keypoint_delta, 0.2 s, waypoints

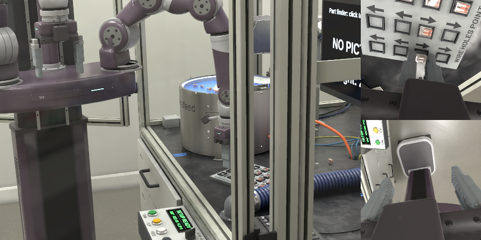R -312 271 1485, 0 100 0, -88 0 -48, 94. L 132 634 1767, 0 100 0, -73 0 -69, 17. Base. Camera 673, -1 27 96, 100 4 0

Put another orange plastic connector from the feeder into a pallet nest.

R500500500 L500501501503500502497500496 B500500500
